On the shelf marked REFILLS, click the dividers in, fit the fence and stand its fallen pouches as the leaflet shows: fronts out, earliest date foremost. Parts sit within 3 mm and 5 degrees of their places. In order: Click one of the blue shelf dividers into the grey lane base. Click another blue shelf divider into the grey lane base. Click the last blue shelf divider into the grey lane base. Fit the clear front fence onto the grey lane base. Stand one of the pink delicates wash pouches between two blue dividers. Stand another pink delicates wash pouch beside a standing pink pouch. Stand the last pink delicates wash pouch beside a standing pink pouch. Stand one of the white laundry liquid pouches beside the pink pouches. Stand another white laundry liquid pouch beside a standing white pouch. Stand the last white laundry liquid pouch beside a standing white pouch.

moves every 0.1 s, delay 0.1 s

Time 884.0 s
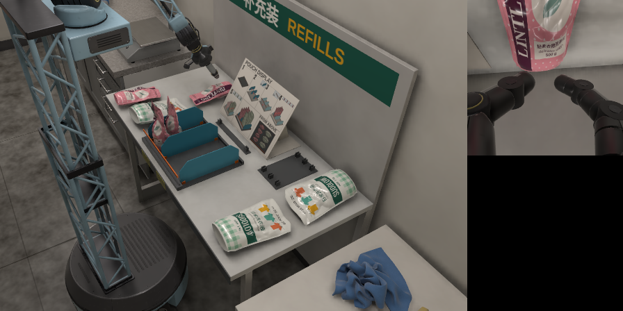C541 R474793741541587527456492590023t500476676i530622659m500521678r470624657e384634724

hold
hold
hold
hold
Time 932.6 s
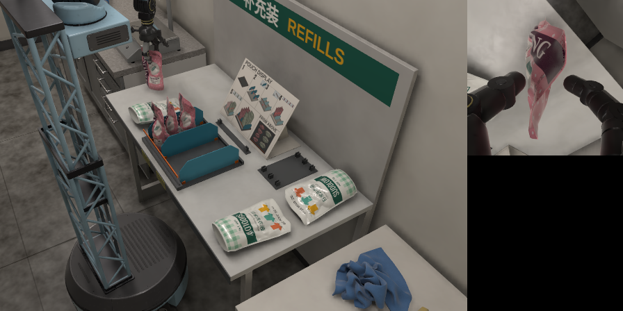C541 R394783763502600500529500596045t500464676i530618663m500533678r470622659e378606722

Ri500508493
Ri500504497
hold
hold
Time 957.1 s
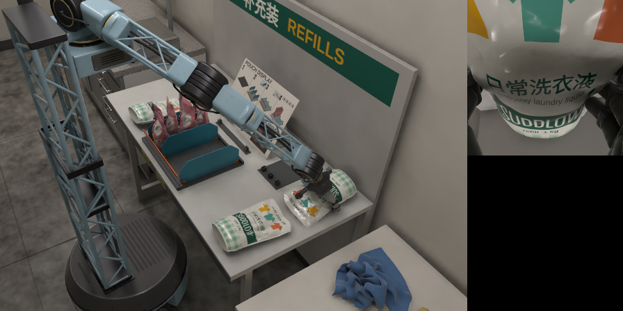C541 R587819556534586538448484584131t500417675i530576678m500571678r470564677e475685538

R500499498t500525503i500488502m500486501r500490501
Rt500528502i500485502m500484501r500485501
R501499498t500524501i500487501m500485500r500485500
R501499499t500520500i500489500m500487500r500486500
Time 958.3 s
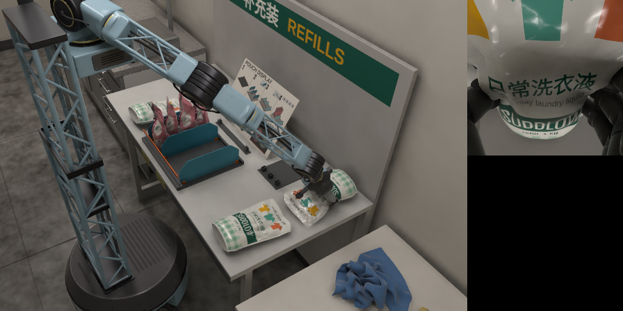C541 R587818556534586538448484584082t500445676i530556678m500551678r470551678e475684537

Rt500519498
Rt500514499i500489500m500487499
Rt500510499i500491500m500490499r500487499
R500496498t500507500i500493500m500492500r500490499
R500493498t500505500i500495500m500493500r500491499
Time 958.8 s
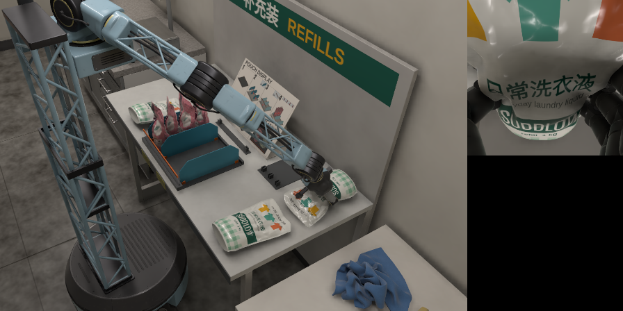C541 R587819556534586539448483584076t500448676i530552678m500547678r470547678e475684537

R500486497t500505500i500496500m500494500r500492499
R499477498t500506500
R498465498t500511500i500495500m500492499r500491499
R496456499500501500500t500518500i500492500m500489499r500488499
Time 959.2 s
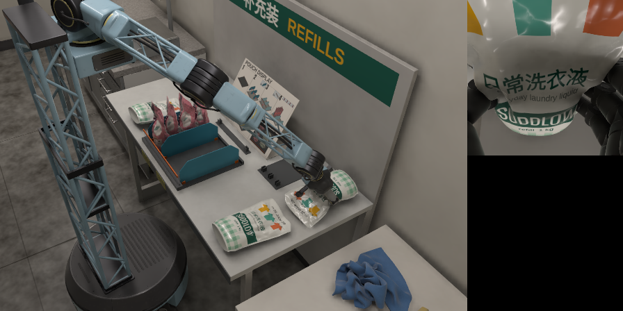C541 R587815555534586538448483584085t500440676i530552678m500548679r470547678e475679535

R497456498499509504500t500525498i500488499m500485498r500486498
R497462500497519510500t500526498m500485498r500486498
R498470501495527514500t500520498i500492499m500488498r500489498
R499474501494531515500t500513499i500496500m500492499r500493499
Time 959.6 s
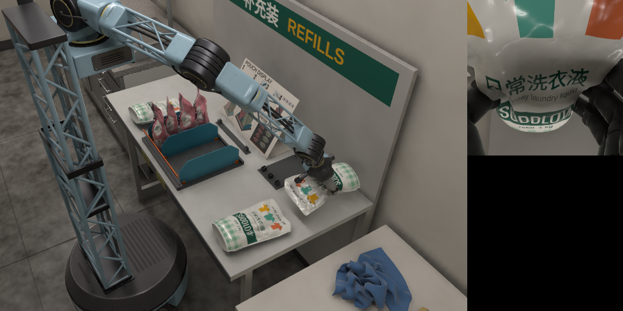C541 R585800554534588533460482590076t500445676i530548678m500545679r470542678e478659532

R498476500495532516500t500508499i500498500m500494499r500495499
R498477498497533517500t500506500i500498500m500495499r500496500e525467563
R499479498499534518500t500506500i500498500m500495499r500496500
R499481498501534518500t500507500i500498500m500495499
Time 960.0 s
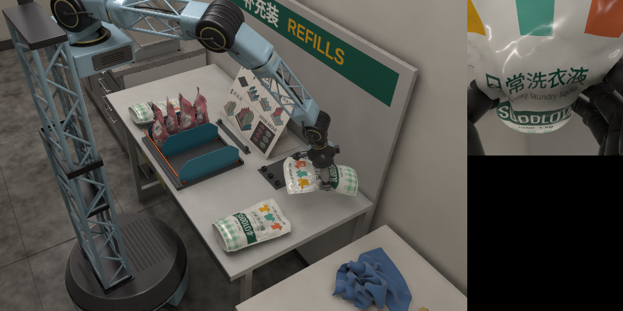C541 R584792554524596516506482598081t500443676i530550678m500547679r470543678e488641552

R498484498503534517500t500510500i500497500m500493499r500494499
R497488497505534516500t500515500i500495500m500491499r500492499
R497491498508534515500t500520499i500492500m500488499r500489499
R496493497510534514500t500521498i500492499
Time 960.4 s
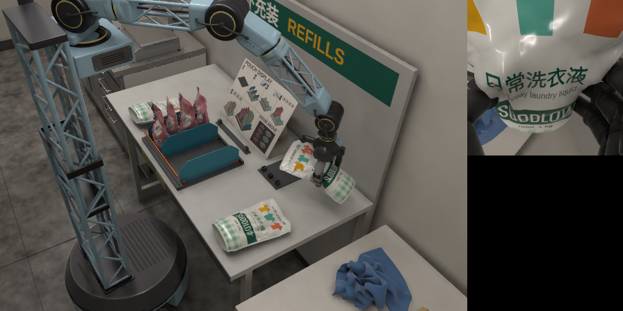C541 R583787553508599513555484582084t500440676i530550678m500548679r470544678e493642565

R496494496512534512500t500518498
R494495495514534511500t500514499i500495499m500492499r500493499
R494497495515533509500t500510500i500497500m500493499r500495499
R495499495516533507500t500507500i500499500m500494499r500496499
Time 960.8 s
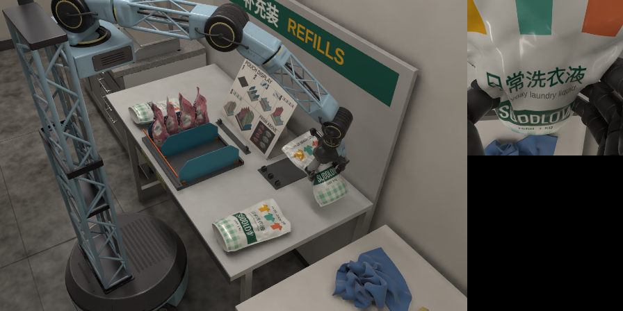C541 R582785552501596528589486544078t500445676i530548678m500546679r470542678e492650561

R495500497517533504500t500506500m500495499
R495500497518534502500i500499500r500496500
R494501497519534500500t500510500i500497500m500493499r500494500
R494502497519534497500t500515499i500495499m500491499r500492499
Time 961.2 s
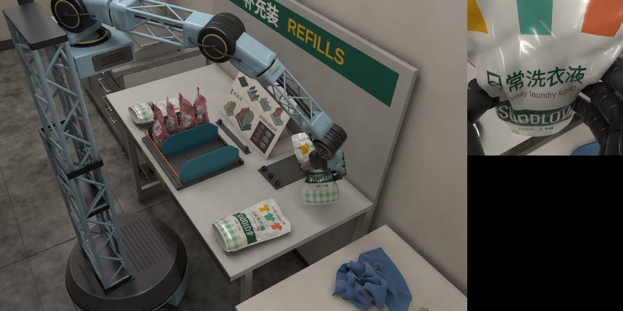C541 R580787551512588546599488496084t500441676i530551679m500548679r470544678e487651550

R493503497518533495500t500520499i500492499m500488499r500489499
R493503498517531493500t500521498i500491499m500487498r500489498
R494504499516529492500t500518499i500493500m500489499
R495504501514526491500t500512500i500496500m500492499r500493499e463514449
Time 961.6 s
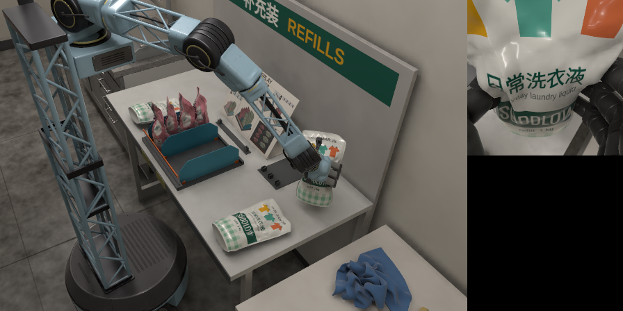C541 R579789550540574554586490450079t500444676i530549678m500546679r470543678e478649531

R496503501512524491500t500509500i500498500m500494499r500495500e464520455
R496503501511522490500t500507500i500498499m500495499r500496500e460529457
R495506501514518487500t500507499i500499499e459546462
R495509500517513483500m500494499r500495499e466559476
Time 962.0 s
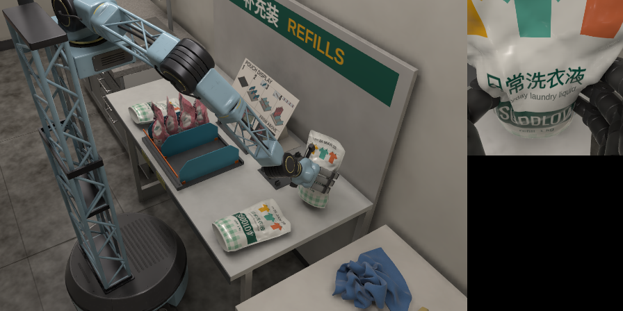C541 R579791550566559546562492422081t500442676i530550679m500547679r470543678e463657514

R496512499516507483500t500511500i500496500m500493499r500494499e479557492
R498511500511502486500t500516500i500494500m500490499r500492499e489545502
R498511502506499492500t500520499i500492500m500488499r500489499e496531506
R498509503e498520504
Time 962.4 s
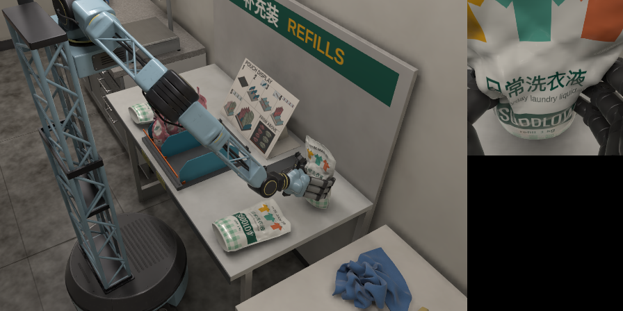C541 R578795549581536547551496414083t500441676i530551678m500547678r470544678e454677509

R499504501t500516499i500494499m500491499r500491499e499509502
Rt500511500i500496500m500493499r500493500e500504500
Rt500508500i500497500m500494499r500495500
Rt500507500i500498500m500495499
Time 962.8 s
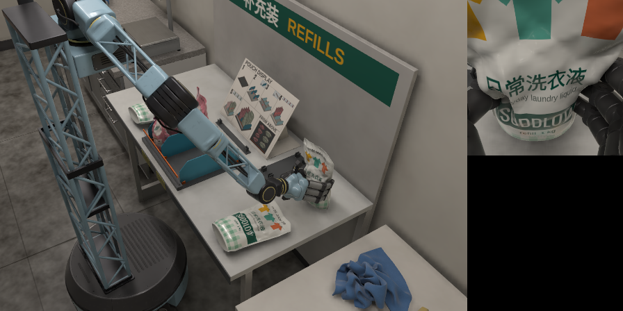C541 R578798550581532548552497415078t500444676i530549678m500545679r470543678e453681510

Rt500507500m500495499r500495499
Rt500507500i500498499
Rt500510500i500496500m500493499r500494499
Rt500515499i500494499m500491499r500492499
R499499501t500520499i500491500m500488499r500489499
Rt500521499r500489499
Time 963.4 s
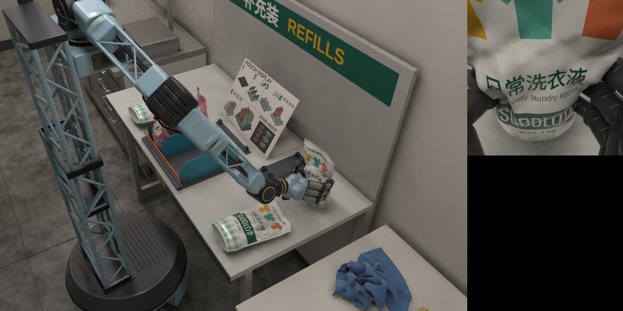C541 R578798550581532548552497415082t500442676i530551678m500547678r470544678e453681510

Rt500516499i500493499r500491499
Rt500511500i500496500m500493499r500493500
Rt500508500i500497500m500494499r500494500
Rt500506500i500498500m500495499r500495500
Rt500506500i500498500
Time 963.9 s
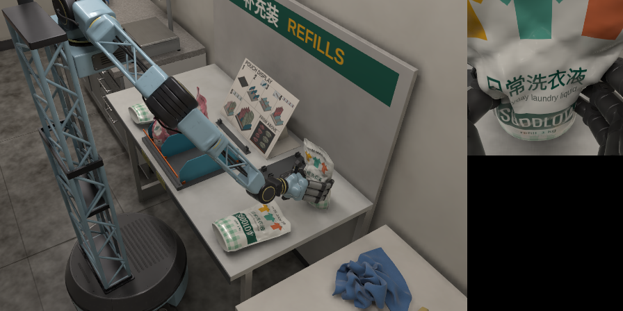C541 R578798550581532548552497415080t500443676i530550678m500547679r470544678e453681510

Rt500507500r500495500
Rt500510500i500496500r500494499
Rt500514500i500494500m500491499r500492499
R498499499501500498500t500519499i500492500m500489499r500490499
R496499498502500496500t500520499i500491499m500488499r500489499
R494499497503500495500t500517499i500493499m500489499r500490499
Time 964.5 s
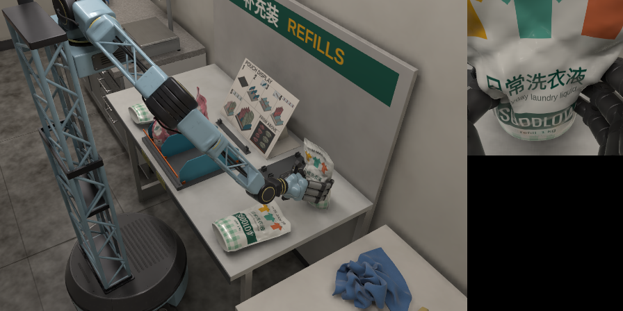C541 R577798550582531548552496415080t500444676i530550678m500546679r470543678e453682510

R493499496504500494500t500512499i500495499m500492499r500492499
R495500497t500509500i500497500m500494499r500494499
R497501499502500498500t500507500i500498500m500495499r500495499
Rt500506500i500498500r500496499
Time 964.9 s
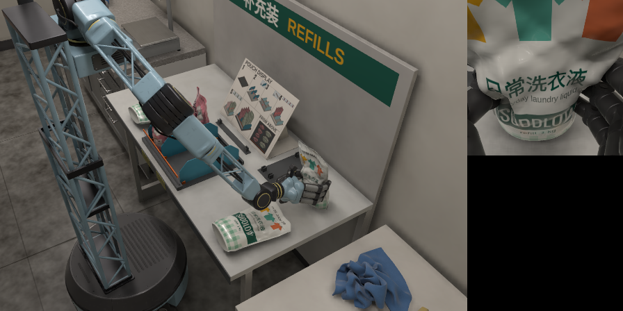C541 R575798549583525549552496415080t500444676i530550678m500546679r470543678e450687509

Ri500498500r500495500
Rt500509500i500496500r500494500
Rt500514500i500494500m500491499r500492500
Rt500519499i500491500m500489499r500489499
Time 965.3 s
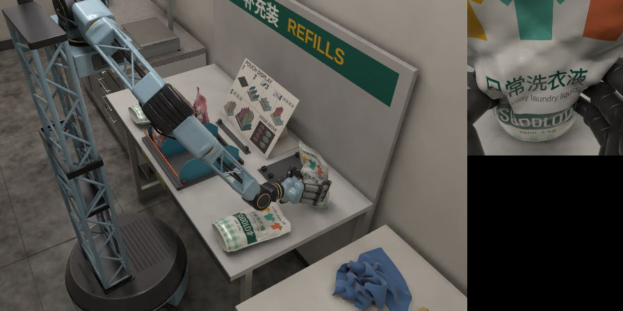C541 R575798549583524550552496415083t500441676i530551678m500548678r470545678e450687509

Rt500519499m500488499r500489499
Rt500517499m500489499
Rt500512499i500495499m500492499r500493499
Rt500509499i500497499m500494499r500494499
Rt500507500i500498500m500495499r500495500
Rt500506500i500498500r500496500
Rt500506500i500498500m500495499
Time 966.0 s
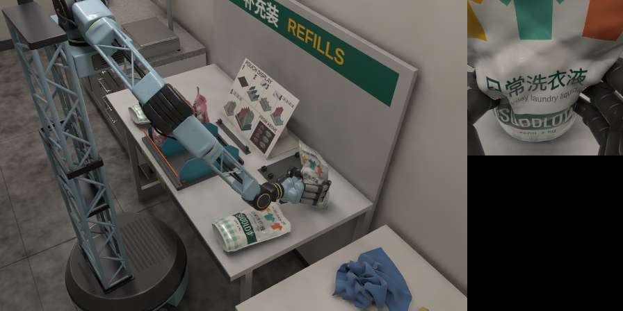C541 R575798549583524549552496414082t500442676i530551678m500547678r470544678e450687509

Rt500508500i500497500m500494499
R500499500501500499500t500512500i500495500m500492499r500493499
Rt500517500i500493500m500489499r500491499
Rt500521499i500491500m500487499r500489499
Rt500519499
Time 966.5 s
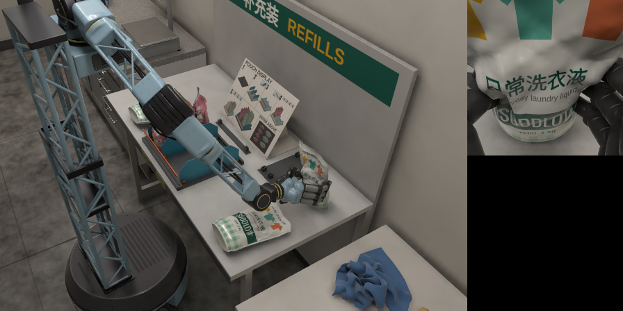C541 R575798548584523550552497414081t500443676i530551678m500547679r470543678e450687510

R499499501500500500500t500513501i500496501m500494500r500495501
Rt500492505i500514503m500513503r500516504
Rt500473503i500534501m500533502r500536502
Rt500469499i500535498m500537498r500541498
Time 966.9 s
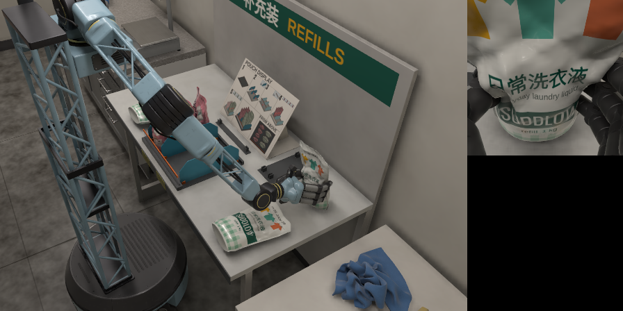C541 R575798549584524550552496414097t500437679i530560681m500557681r470553681e450687509

Rt500476497i500527495m500527496r500532495
R500501500i500512497m500517496r500517496
Rt500491497i500503499m500506498r500506498
R500500500t500497499i500499501m500501500r500501500
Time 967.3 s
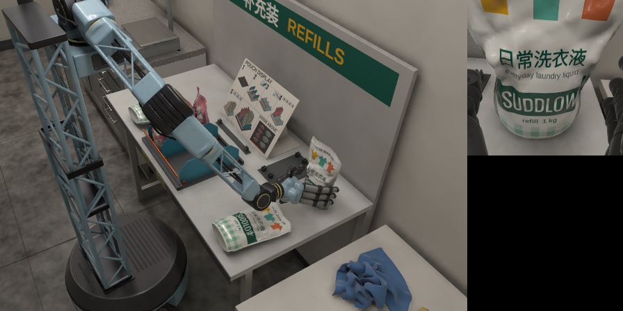C541 R575798549584524550552497414152t500409677i530593677m500592678r470591678e450687510

Ri500498501
Rm500499500
Rm500499500
R500499501
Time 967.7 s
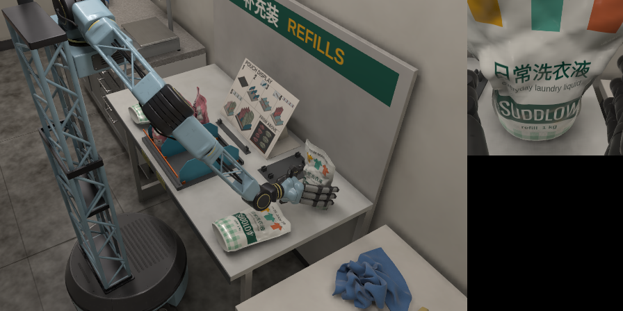C541 R575798549584523550552497414152t500407676i530591678m500591678r470591678e450687510

R499499501
R499499501
R499499501
R499499502
